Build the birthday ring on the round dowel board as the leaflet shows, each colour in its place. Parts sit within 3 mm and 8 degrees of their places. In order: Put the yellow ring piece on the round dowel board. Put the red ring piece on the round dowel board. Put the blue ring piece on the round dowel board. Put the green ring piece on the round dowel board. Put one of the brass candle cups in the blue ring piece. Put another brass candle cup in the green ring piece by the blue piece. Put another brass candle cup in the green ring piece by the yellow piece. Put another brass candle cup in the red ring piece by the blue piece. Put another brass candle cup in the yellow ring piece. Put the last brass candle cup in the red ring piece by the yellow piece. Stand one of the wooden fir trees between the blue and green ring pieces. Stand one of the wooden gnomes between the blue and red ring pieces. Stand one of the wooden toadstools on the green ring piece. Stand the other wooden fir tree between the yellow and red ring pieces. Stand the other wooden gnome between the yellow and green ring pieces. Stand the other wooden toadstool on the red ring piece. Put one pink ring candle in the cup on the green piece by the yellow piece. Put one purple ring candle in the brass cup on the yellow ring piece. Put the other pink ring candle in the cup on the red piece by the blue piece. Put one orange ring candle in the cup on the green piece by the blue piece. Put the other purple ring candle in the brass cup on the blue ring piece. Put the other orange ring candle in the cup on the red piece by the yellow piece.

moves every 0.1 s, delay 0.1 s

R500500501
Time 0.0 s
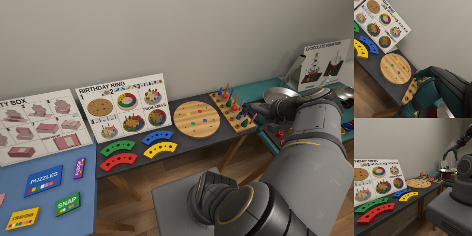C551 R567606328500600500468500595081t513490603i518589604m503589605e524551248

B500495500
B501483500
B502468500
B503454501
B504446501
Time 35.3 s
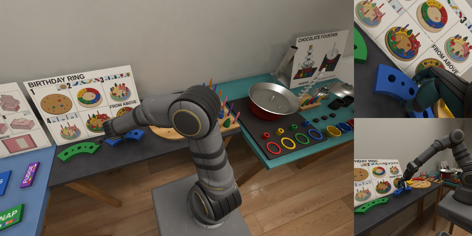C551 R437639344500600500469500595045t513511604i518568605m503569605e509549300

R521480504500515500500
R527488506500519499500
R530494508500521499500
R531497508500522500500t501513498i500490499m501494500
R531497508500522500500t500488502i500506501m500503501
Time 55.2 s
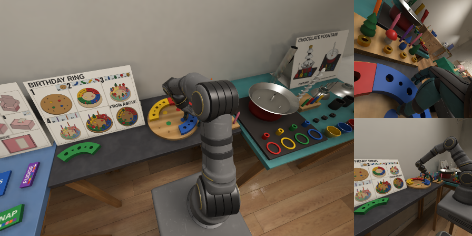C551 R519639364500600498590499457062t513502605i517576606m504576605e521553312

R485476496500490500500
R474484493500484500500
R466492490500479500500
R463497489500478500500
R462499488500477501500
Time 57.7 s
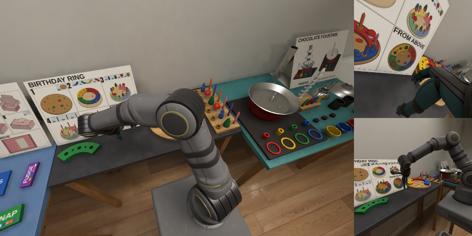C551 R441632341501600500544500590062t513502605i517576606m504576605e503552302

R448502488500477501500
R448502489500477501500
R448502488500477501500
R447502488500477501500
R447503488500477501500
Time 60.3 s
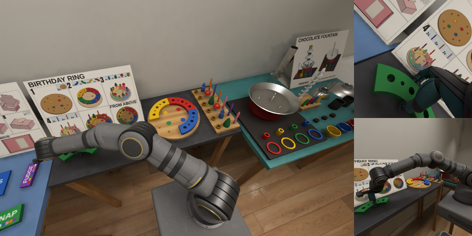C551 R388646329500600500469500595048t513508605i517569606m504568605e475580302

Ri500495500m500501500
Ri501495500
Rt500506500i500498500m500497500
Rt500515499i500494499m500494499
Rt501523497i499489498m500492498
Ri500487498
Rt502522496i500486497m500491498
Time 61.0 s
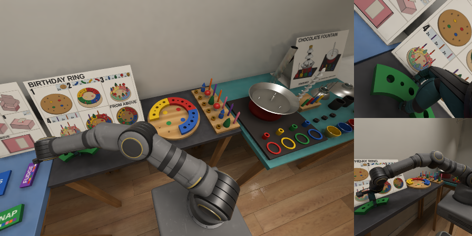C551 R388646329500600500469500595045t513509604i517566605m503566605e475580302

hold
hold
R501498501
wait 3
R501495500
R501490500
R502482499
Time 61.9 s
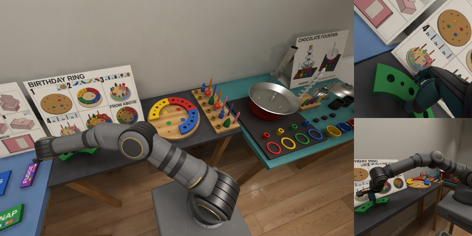C551 R388645329500600500469500595044t513509604i518565605m503566605e475580302

R503476499
R505471499500499500500
R508471500500496500500
R516477501500490500500e523475511
R525485502500484500500
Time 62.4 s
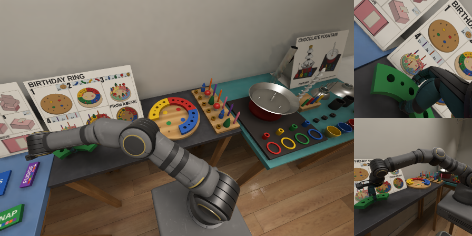C551 R389637329500600500468500595044t513509604i518565605m503566605e477575302

R533491503500479499500
R536495502500477499500
R537497502499477499500
R537498503499477500500
R538498503499477500500
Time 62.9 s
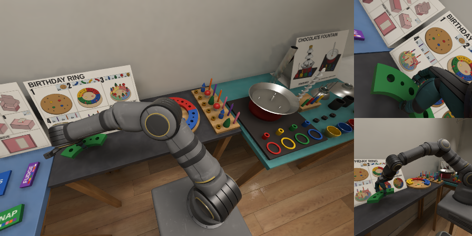C551 R401632329500600501442499582044t513509604i518565605m503566605e494561307

R539498503500477500500
R538499503500477500500e541484504
R538499504499477499500
R537499505499477499500
R536499506499477499500
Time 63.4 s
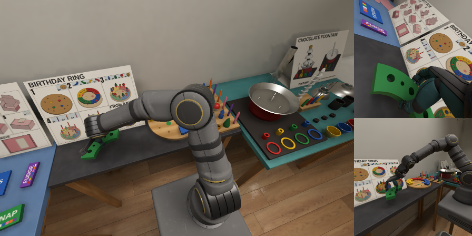C551 R417632331500600501418499557044t513509604i518565605m503566605e511553308

R535499507499477500500
R534499508499477500500
R533497508499477500500
R533496507499477500500
R532496508499477500500
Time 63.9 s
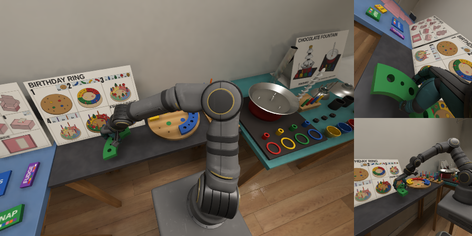C551 R431632333500600501404500530044t513509604i518565605m503566605e529555316

R532498509499476500500
R532499511500476500500
R532500511500476500500e535544520
R532500512500477500500
R532500512499477500500
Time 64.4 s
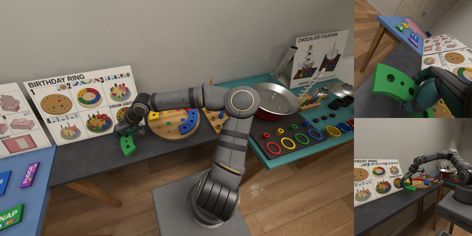C551 R445631336500600501400500492044t513509604i518565605m503566605e547570326

R532499513499477500500
R531500513499476500500
R530500514499476500500
R530501514499476500500
R530501513499477499500
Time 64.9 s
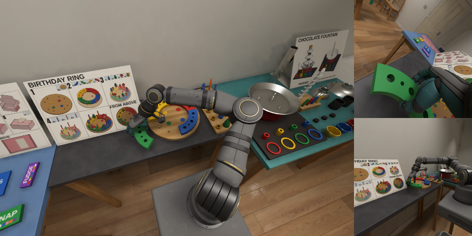C551 R457631341499600501408500462044t513509604i518565605m503566605e556585330

R530501513500477499500
R529501512500477499500
R529500513500476499500e498515505
R530500513499476499500t500522497i499486498m501492499
R530501513499477499500
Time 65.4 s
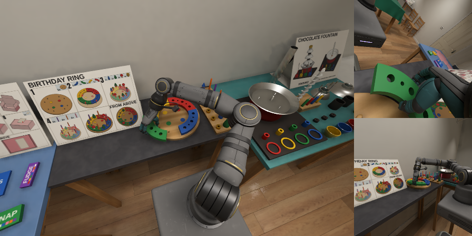C551 R471632347499600501428500430044t513509604i518565605m503566605e558592331

R528502513499479499500
R525503511500481499500
R518505508500486499500
R511508504
hold
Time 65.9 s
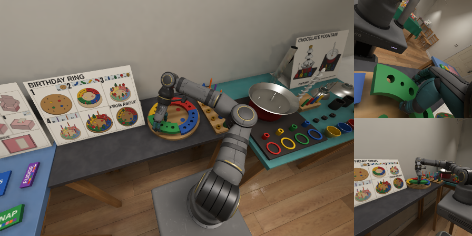C551 R482633352499600501452500412044t513508604i518565605m504566606e557595332

hold
hold
hold
R500500500500499500500
Rt502523496
R500500500500500501500
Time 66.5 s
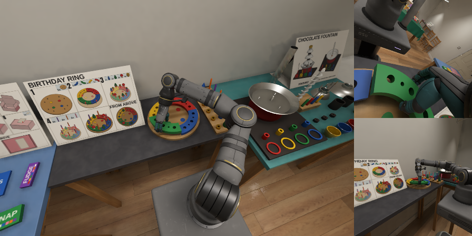C551 R483635352499600501455500411044t513508604i518565605m504566606e557596332

R499500500
R499501499500501501500
R499503499
R499505499
R500506500
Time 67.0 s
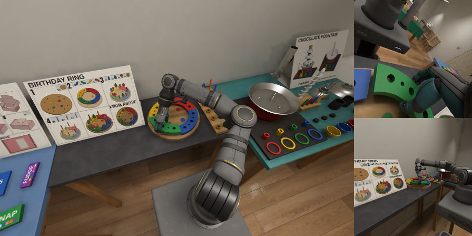C551 R483635352498600501454500411044t513509604i518565606m504566606e557596332

R500505500
R501504501
hold
hold
hold
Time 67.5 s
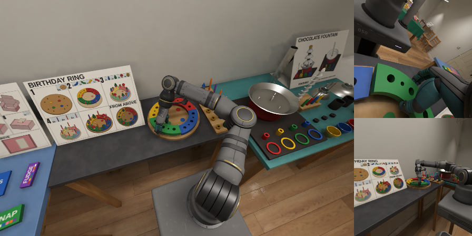C551 R483638352498600501454500411044t513509604i518565606m504566606e557597332

hold
hold
R500500500
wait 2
R500500500499500501500
R500501501
R500502502
R500504502t503522496i499486497m500491497
R500505501
R500506500
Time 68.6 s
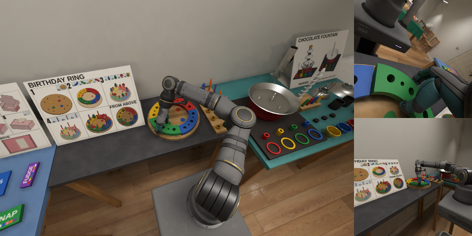C551 R483638352497600500454499411044t513509604i518565605m504566606e557598332

R501506500
R501506500
R500504500
R500502500
Rt501523497m501493499
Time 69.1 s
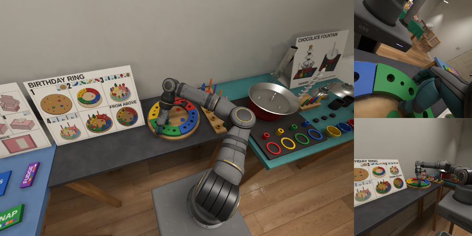C551 R483641352497600500454499411044t514508604i517565605m504565605e557599332

hold
hold
R500500500500498500500
R500500500500496500500t500517498i500490498m500494498
Rt500506500i500497500m500498500
Rt500499500i500501500m500501500
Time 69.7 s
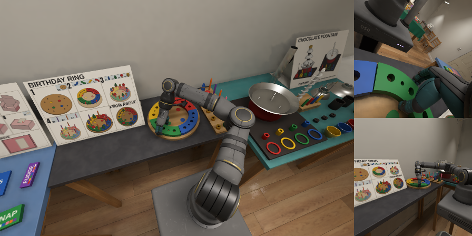C551 R483641352498600500457499410045t514508604i517565605m504565605e557599333

Rt500499500i500501500m500501500
Rt500498500i500502500m500502500
Rt500498500i500502500m500503500
Rt499495500i500506500m500507500
Rt499494500i500509500m500509500
Rt499497500
Rt499500500
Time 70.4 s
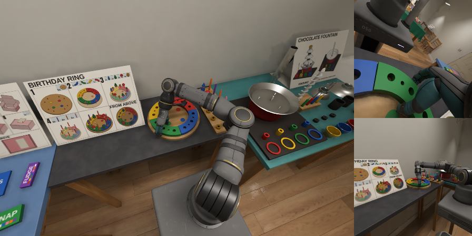C551 R483641352497600500457499409058t514502605i517573605m504573606e557599333

hold
hold
R501495500
R501489500e500499500
R502479500
R503473500500502500500
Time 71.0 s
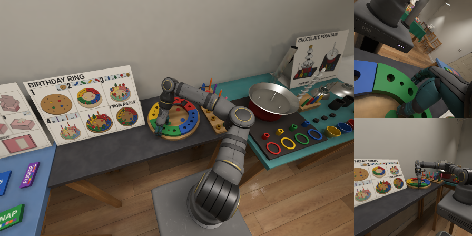C551 R483640352497600500458499409063t513501605i517577605m504576606e557598333

R508474501500508500500t500505500i500497500m500498499
R513479503499515500500t500502500i500499500m500499500
R518488505499520500500t500506500i500496500m500498500
R520494506499522500500t500501500i500499500m500499500
R521498506500522500500t500499500
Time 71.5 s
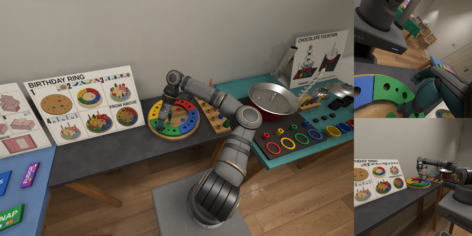C551 R487631353497600500445498416058t513505605i517575605m504575605e561595330

R522499506500523500500t499498500e527501480
R522498505500523500500
R522498505499523500500t500501500
R521498505499522500500t500501500
R521498506499522499500i500499500m500499500
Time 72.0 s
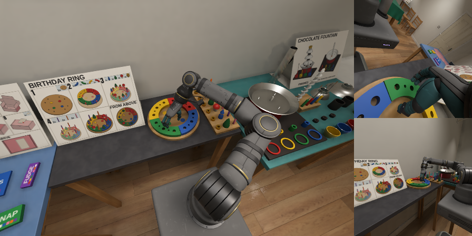C551 R496630356498600501420498439057t513504605i517574605m504574605e573594321

R521498506500523499500t500504500i500497500m500498500
R520498506500523499500t500501500i500499500
R520499506500523500500t500505500i500497500m500498500
R520499507500522500500t500500499i501500500m499500500
R520499506500522500500t500499500m499500500e514497475
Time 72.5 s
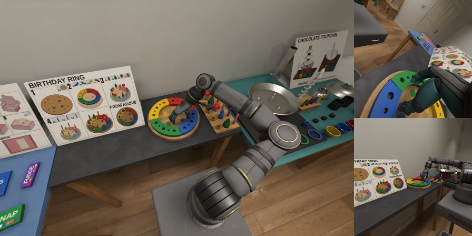C551 R505630358499600501405499469052t513507605i517572605m504572605e581592310

R521498505500523500500t500499500i501500500m500499500e512497475
R521498505499523500500
R522498505499523500500m501500500
R521499505499522500500t500501500i499499500m500499500
R521499504500522499500i499500500m499500500
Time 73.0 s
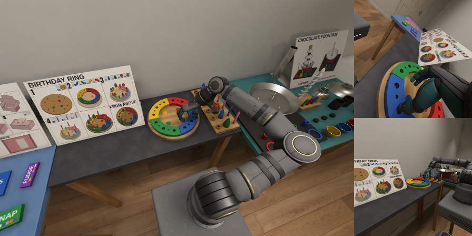C551 R514629361499600500400499503052t513507604i518571605m504572605e586589299

R522499503500523499500t500506500i499496500m500498500
R523499502500523499500t500502500i500498500m500498500
R524500502500523500500t500506500i500496500m500498500
R524500502500523500500t500499500i500499500m500498500
R523501501500523500500t500499500
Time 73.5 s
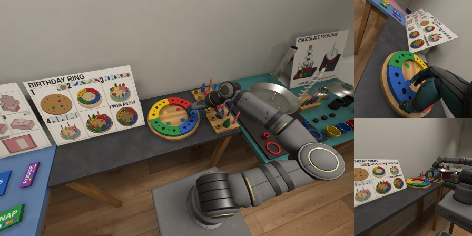C551 R524628362500600500407500536046t513511605i518568605m504570605e588585287

R523501499500522500500t500499500m500499500
R523501498500522500500m500499500e498490472
R524501497500523500500
R525501497500523500500t500505500i500497500m500498500
R526501496500523500500t500502500i500498500m500498500
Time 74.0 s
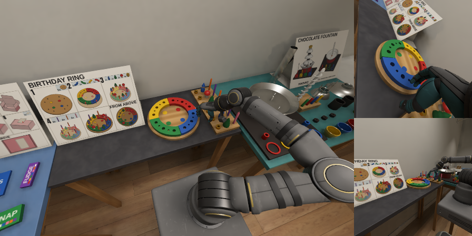C551 R533629361500600500422499562045t513511605i517568605m503568605e588580275

R526501495500522500500t500506500i500496500m500498500
R526502495499522500500t500501500i500499500m500498500
R526503495499522500500
R526506495500522499500
R522510496500518499500
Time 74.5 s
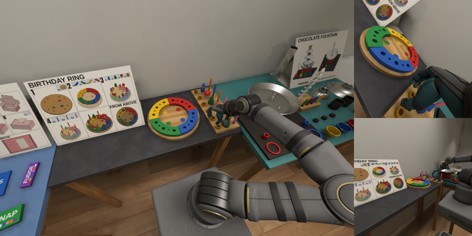C551 R544629359499600500447500585037t513515605i517565605m504565605e584573264

R517514497500514500500
R511515499
R506514500500504500500
R502510501
hold
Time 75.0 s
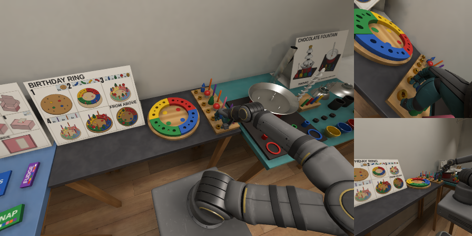C551 R552635358499600500467500594038t513514605i517565605m504565605e580569260

hold
hold
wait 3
R499500502
hold
hold
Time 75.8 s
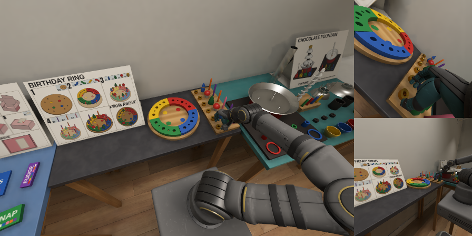C551 R552636358500600500468500595038t513514605i517565605m504565605e580568260

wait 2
R500503500
R500507500
R500511500
R499513500e502502504
R499512501
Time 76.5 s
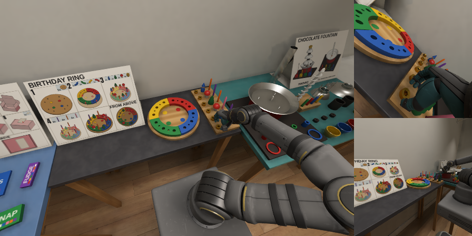C551 R552638358500600500468500595038t513514605i517565605m504565605e580568261

R499509501
R500505502
hold
hold
Rt500502500i500497500m500497500
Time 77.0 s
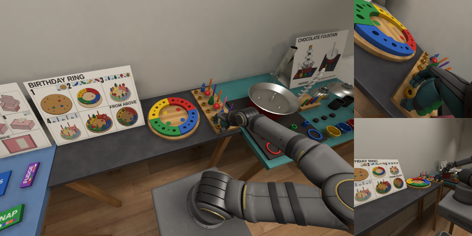C551 R552642358500600500468500595038t513514605i517565605m504565605e580568263

Rt500505500i500495500m500495500
Ri500495500m500495500
Rt500505500i500495500m500495500
Rt500504500i500495500m500495500
Rt500504500i500495500m500495500
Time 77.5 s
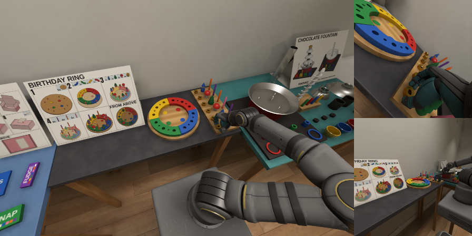C551 R552642358500600500468500595027t513520605i517559605m504559605e580568263

Rt500505500i500494500m500495500
Rt500505500i500494500m500495500
Rt500500499i500499500m500495500
Rt500504499i500497499m500499499
Rt500510498i500494498m500499499
